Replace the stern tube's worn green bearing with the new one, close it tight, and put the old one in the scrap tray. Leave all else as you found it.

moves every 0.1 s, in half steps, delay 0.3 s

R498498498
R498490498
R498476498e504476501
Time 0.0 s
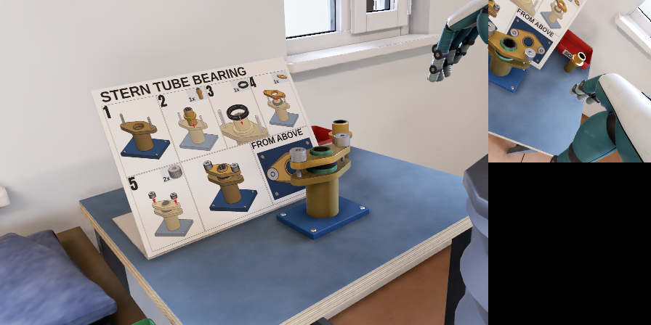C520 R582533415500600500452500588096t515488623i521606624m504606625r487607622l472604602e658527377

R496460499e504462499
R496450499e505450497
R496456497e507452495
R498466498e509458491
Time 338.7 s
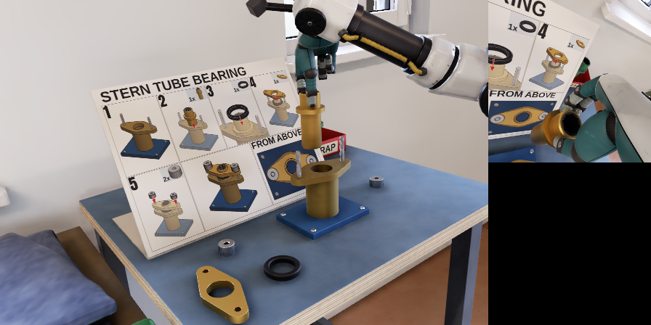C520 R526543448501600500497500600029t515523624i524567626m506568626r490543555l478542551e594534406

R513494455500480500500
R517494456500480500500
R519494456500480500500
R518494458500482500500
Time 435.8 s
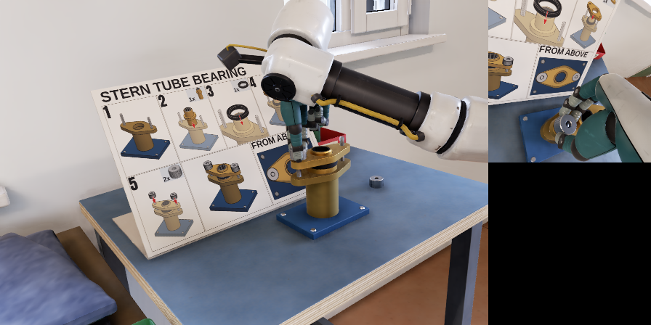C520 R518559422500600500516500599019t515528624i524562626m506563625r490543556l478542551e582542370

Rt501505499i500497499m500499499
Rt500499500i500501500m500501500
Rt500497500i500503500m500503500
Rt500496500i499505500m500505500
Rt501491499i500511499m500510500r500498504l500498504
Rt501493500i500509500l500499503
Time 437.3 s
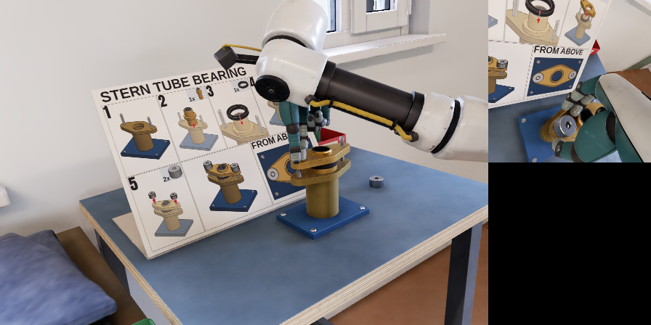C520 R518559423500600501520499598040t515519624i524574626m507574626r490541565l478540558e581542370

R501498496500484500500
R501498496500470500500
R502496498500462500500
R502496498500460500500
R500496498500458500500
R500496498500460500500
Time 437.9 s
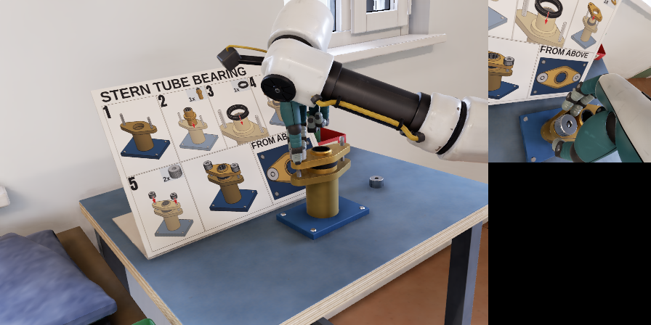C520 R517559422500600500509500600040t515519624i524574626m507574626r490541566l479539559e584542370

R500498498500460502500
R500498498500460502500
R503498496500460500500
R502496498500460500500
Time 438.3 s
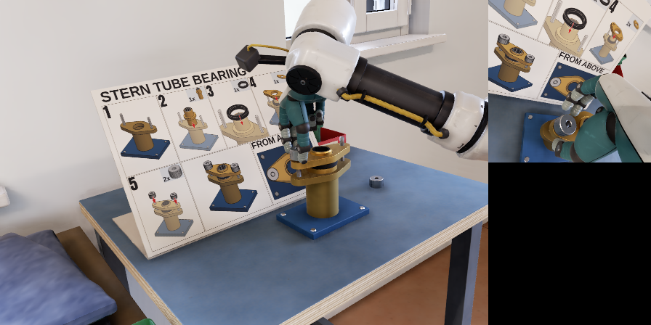C520 R518559422500600500480500598040t515519624i524574626m507574626r490541566l479539559e590544371

R500496498500460500500
R500496498500460500500
R500496498500460500500
R500498498500460502500
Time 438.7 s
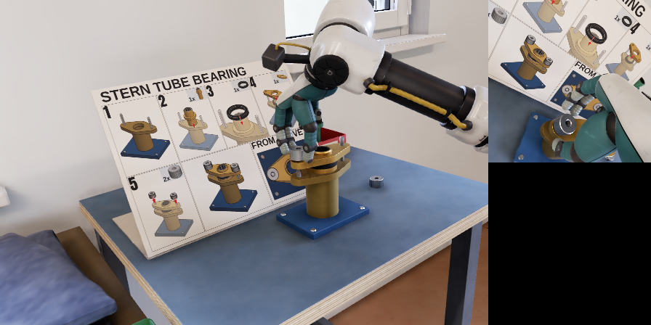C520 R518559422500600500452500588040t515519624i524574626m507574626r490541566l479539559e598545377

R500498498500460502500
R500498498500460500500
R498496498500460500500
R498496498500460500500
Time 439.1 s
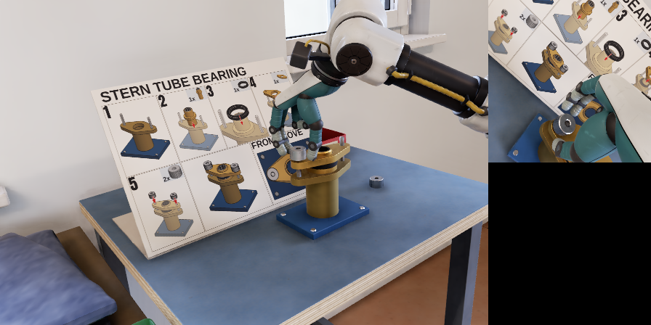C520 R518559423500600500429500570040t515519624i524574626m507574626r490541566l479539559e606543385

R500496498500460500500
R500496498498460500500
R500498498498460502500
R498498498500460502500
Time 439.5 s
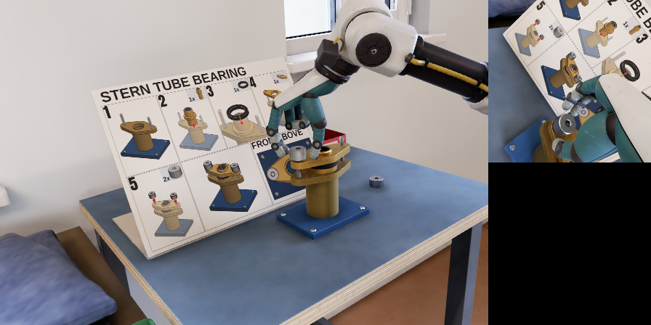C520 R518559423500600500413500549040t515519624i524574626m507574626r490541566l479539559e613539397

R498498498500460500500
R498498498500460500500
R498498498500460500500
R498496498500460500500
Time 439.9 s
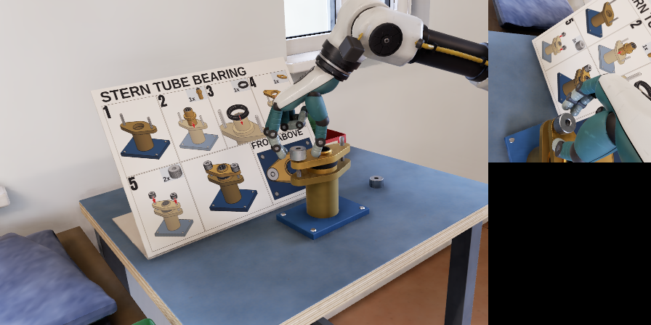C520 R518559423500600500402500518040t515519624i524574626m507574626r490541566l479539559e619532410

R498496498498460500500
R498498500498462500500
R498498500500462502500
R498498498500460502500
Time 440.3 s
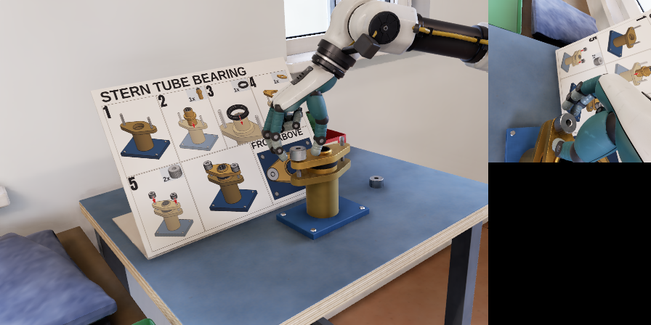C520 R518559422500600500400500493040t515519624i524574626m507574626r490541566l479539559e620524419

R499496496500460500500
R498496498500460500500
R498496498500460500500
R498498498500460500500
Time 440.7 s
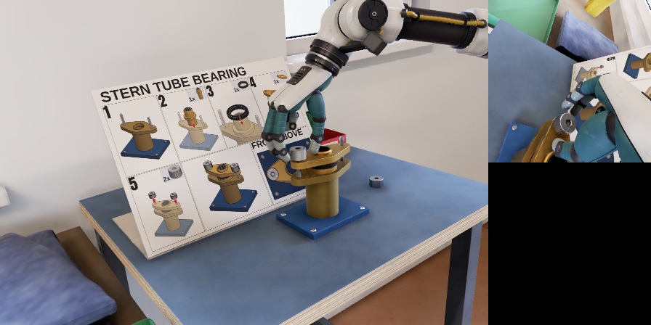C520 R518559423500600500408500461040t515519624i524574626m507574626r490541566l479539559e618519425

R498498498500460500500
R500496498500458500500
R500496498500460498500
R500496498500460498500
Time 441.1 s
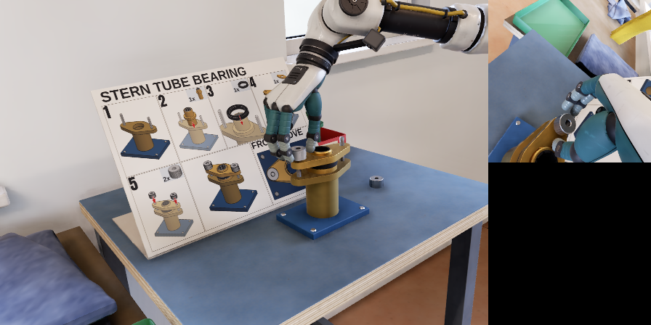C520 R518559423500600500423500436040t515519624i524574626m507574626r490541566l479539559e613518426

R500498498500460500500
R500498498500460500500
R500498498500460498500
R500496498500460498500
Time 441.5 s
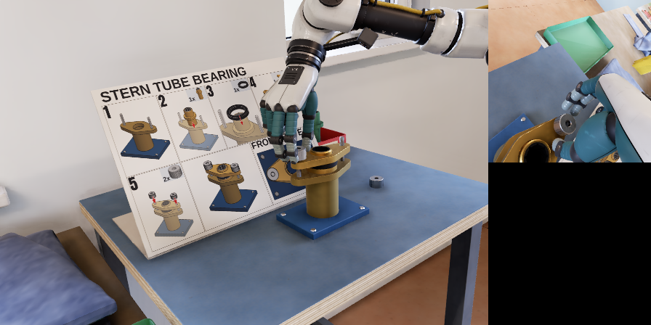C520 R518559423500600500442500419040t515519624i524574626m507574626r490541566l479539559e604520424

R500496498500460500500
R500496498500462500500
R501496496500476500500
hold
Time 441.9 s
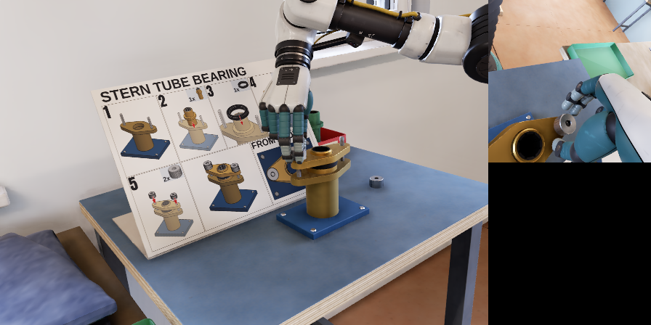C520 R518559423500600500471500404040t515519624i524574626m507574626r490541566l479539559e595522421

hold
Rt500505500i500494500m500494500
hold
R500498498t500505500i500494500m500494500
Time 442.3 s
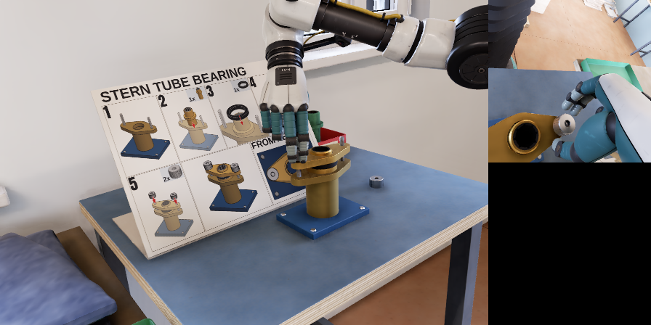C520 R517559422500600499489499401040t515519624i524574626m507574626r490541566l479539559e589523418

Rt500505500i500494500m500494500
Rt500504500i500494500m500494500
Rt500505500i500494500m500494500
Rt500501499i500498499m500498499
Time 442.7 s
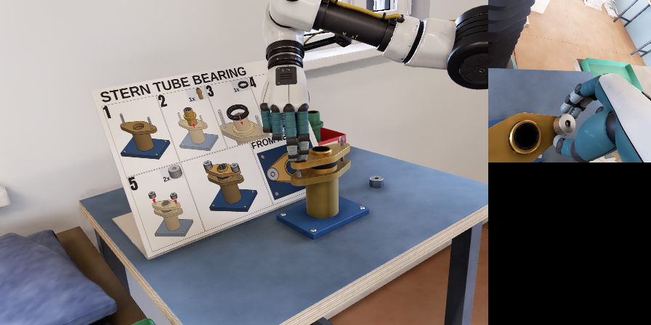C520 R518559423500600499489499401030t515524624i524569626m507569626r490541566l479539559e589523418

Rt500507498i499496498m499496498r500500499l500500499
Rt501514496i499493498m499493497r500500497l501500497
Rt501518495i498491497m499491496
Rr500500497l501501497
Ri498490497r500500497
